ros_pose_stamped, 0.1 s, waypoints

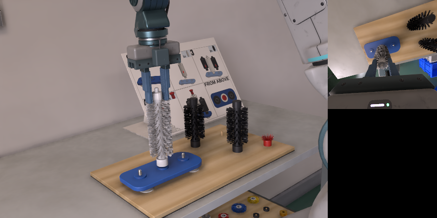R 525 101 213, 0 0 -100, 3 -100 0, 31. Camera -234 418 434, 88 -38 -29, -42 -91 -7
pose: {position: {x: 0.5250, y: 0.1013, z: 0.2131}, orientation: {x: 1.000, y: 0.017, z: 0.001, w: 0.000}}
gripper: {position: 0.0311}

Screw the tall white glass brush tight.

pose: {position: {x: 0.5248, y: 0.1017, z: 0.2130}, orientation: {x: 1.000, y: 0.013, z: 0.001, w: 0.000}}
gripper: {position: 0.0221}
